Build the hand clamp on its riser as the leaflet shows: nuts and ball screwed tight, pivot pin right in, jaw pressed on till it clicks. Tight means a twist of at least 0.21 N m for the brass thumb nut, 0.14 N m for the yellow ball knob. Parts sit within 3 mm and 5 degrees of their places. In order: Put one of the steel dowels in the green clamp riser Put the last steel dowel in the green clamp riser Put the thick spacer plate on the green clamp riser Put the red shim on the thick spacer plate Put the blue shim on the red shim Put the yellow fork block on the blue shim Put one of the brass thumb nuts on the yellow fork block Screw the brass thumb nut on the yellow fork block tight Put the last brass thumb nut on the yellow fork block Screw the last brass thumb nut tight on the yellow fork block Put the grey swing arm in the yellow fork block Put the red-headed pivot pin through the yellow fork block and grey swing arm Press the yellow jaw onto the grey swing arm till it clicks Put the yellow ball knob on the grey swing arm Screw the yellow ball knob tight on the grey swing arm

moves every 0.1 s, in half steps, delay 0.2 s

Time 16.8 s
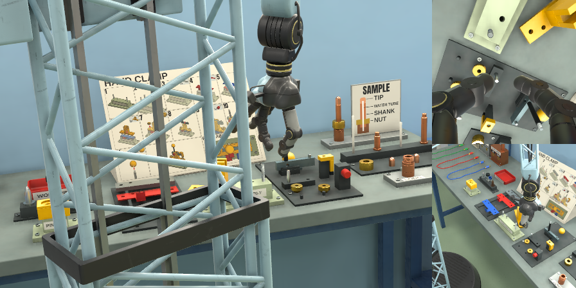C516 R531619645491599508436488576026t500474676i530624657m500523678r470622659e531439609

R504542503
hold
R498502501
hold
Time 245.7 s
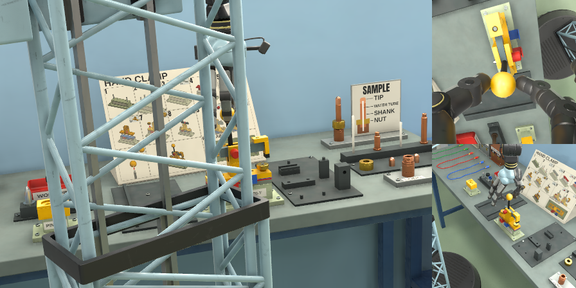C516 R500590627501600499492499400033t500470676i530595676m500526678r470595676e468410627

R500500500500460500500t500498500i500519489m500504500r500521487
R500500500500430500500i500516489m500501500r500518487e498500501
R498500501500416500500i500511491r500512490
R497500499500414500500i500510492r500508493
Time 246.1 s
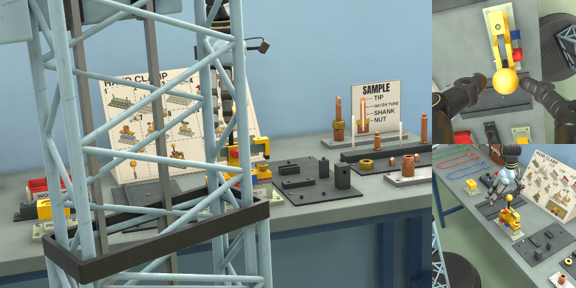C516 R500590627501600499510499401044t500465676i530612667m500532678r470614666e468410627

R497500499500414500500
R498500501500414500500
R498500501500414500500i500501499e498502501
R498500501500414500500r500501499
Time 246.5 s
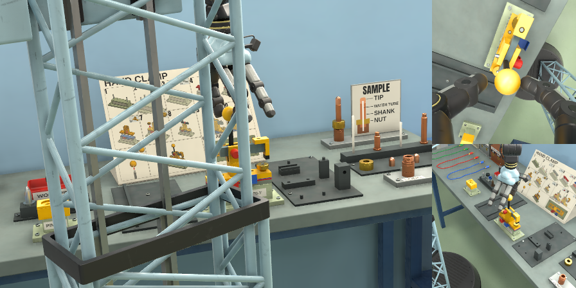C516 R499590627501600500565499424043t500466676i530624657m500532678r470624658e469410627

R499500498500414500500
R500500500500412500500i500502498
R500500500500412500500e500500500
R500500500500414500500
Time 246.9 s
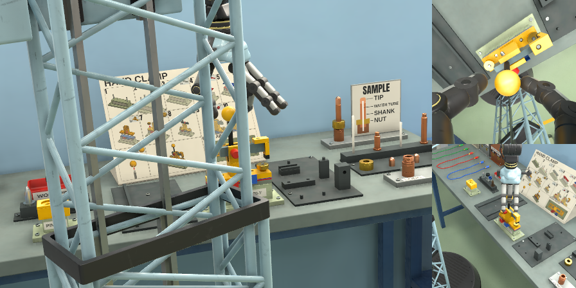C516 R499590627501600501597499475043t500466676i530623659m500532678r470624657e469410627

R499500498500414500500
R500500500500414500500
R500500500500416500500
R500500500500416500500
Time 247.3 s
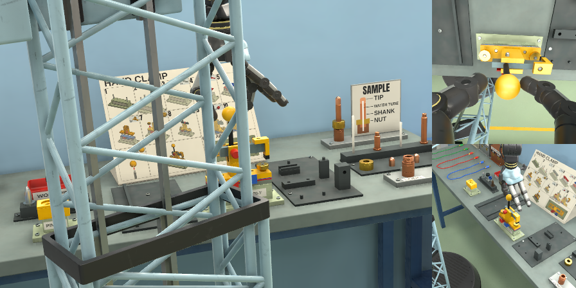C516 R499590627501600501590499543043t500466676i530623659m500532678r470625657e469410627

R499500498500414500500
R499500498500414500500
R500500500500416500500
R500500500500416500500
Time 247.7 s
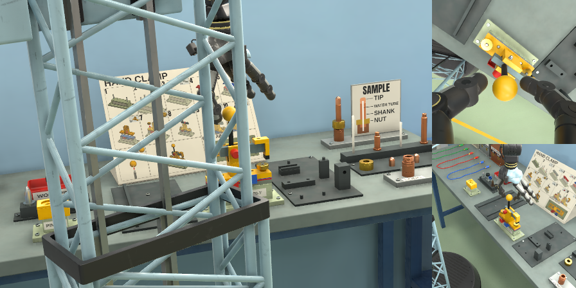C516 R499590627500600501556499583043t500466676i530623659m500532678r470625657e470410627

R500500500500414500500
R499500498500414500500
R500500500500412500500
R500500500500412500500
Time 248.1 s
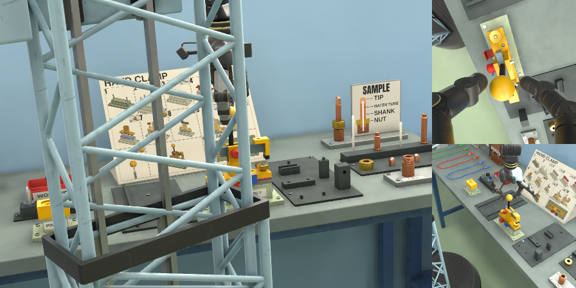C516 R499590627499600501500499600043t500466676i530623659m500532678r470625657e470410627

R500500500499412498500
R499500498499414498500e511496494
R499500498500426500500
R502500499500452500500
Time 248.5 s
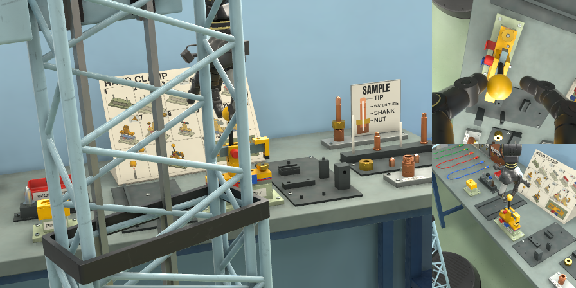C516 R499590627499600500436500576043t500466676i530623659m500532678r470625657e471410626

R502500499500472500500
R498500501500482500500
R498500501500482500500
R500500500500482500500
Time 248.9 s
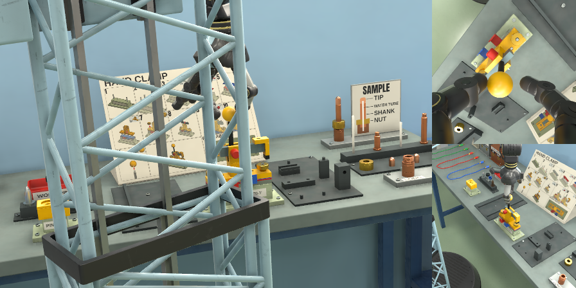C516 R499590627499600500418499558043t500466676i530623659m500532678r470625657e473409625

R501500497500482500500e522496490
R498500496498482501500e561490474
R502498499500482500500e582486462
R504498503500482500500e569490467
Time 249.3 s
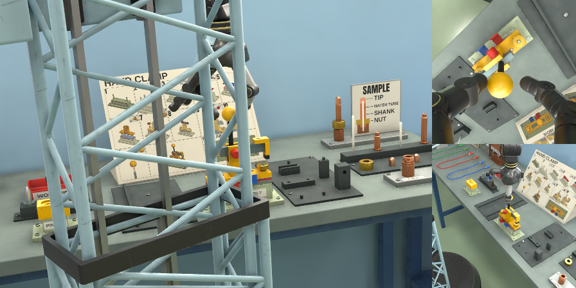C516 R499591627499600499412500547043t500466676i530623659m500532678r470625657e478408623

R501500502501482502500e543496479
R496500502501480502500
R498500501500476500500
R502498499500460500500
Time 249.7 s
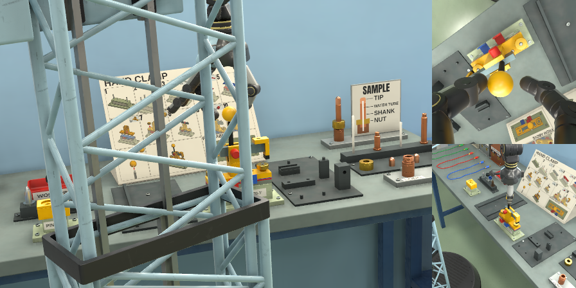C516 R499591627499600499406499535043t500466676i530623659m500532678r470625657e488407619

R500500500500440500500
R500500500500430500500
R500500500500428500500
R500500500500426500500
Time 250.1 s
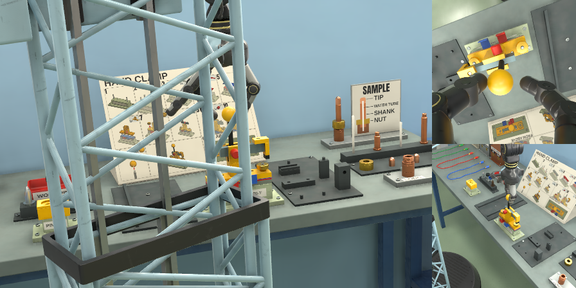C516 R499590627499600499400499503043t500466676i530623659m500532678r470625657e490407617

R497500499500426500500t500501500i500502498m500499500
R497500499500426500500t500505500m500495500
R500500500500426500500
R500500500500426500500t500505500i500502498m500495500
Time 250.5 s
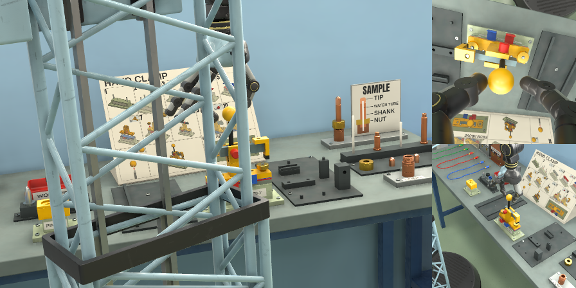C516 R499590627500600498412499453042t500466676i530623659m500532678r470625657e492407617

R500500500500438500500t500505500m500495500
R500498500500454500500t500505500m500495500
R500498500500472500500t500499500m500495500
Rt500503499i500502498m500494498r500499501
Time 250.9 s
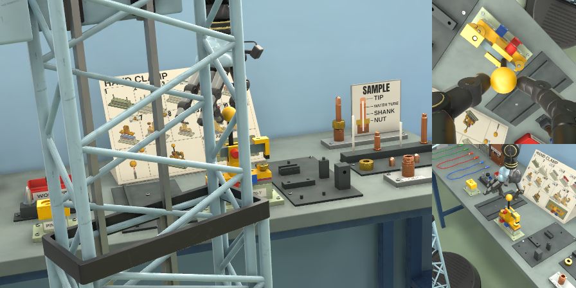C516 R499591627501600499443499418031t500471676i530622660m500526678r470625657e493407616

Rt500509497i500499501m500486495r500494505
Rt500515495i500495504m500480492r500493506
Rt500515495i500492506r500492506
R499500498500514500500t500515495i500492506m500480492r500492506
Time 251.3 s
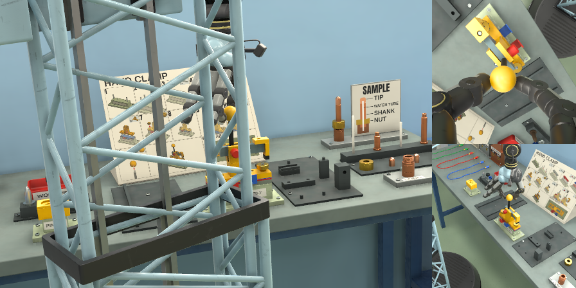C516 R499590627501600499451499413027t500473676i530620661m500522678r470622659e493407616

R499500498500552500500i500492506r500492506
R499500498500590500500i500492505r500492505
R500498500500608500500i500493504r500492505
R500498500500610500500r500492505
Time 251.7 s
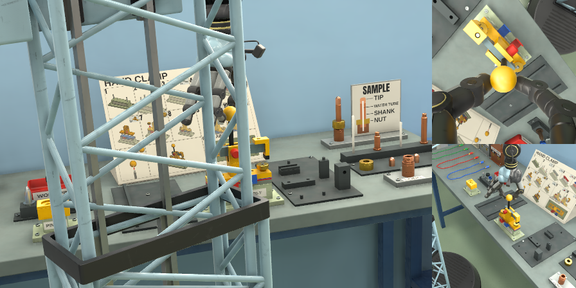C516 R499591627500600499425499433025t500474675i530609669m500522677r470611667e493407616

R499498498500610500500i500494503r500492505
R497498499500610500500i500493504r500492505
R497498499500610500500i500493503r500492504
R497498499501610502500
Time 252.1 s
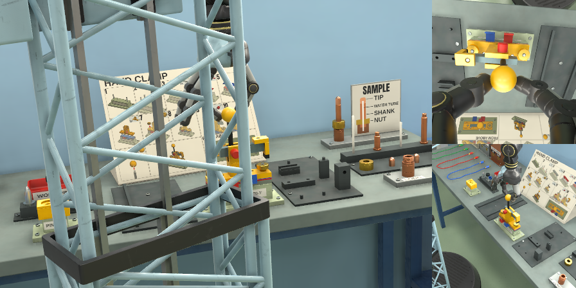C516 R499591627500600499400500505026t500474675i530602673m500522677r470601673e492407617

R497498499501610502500i500496501
R497496499501610502500
R497496499501610502500
R497496499501610502500
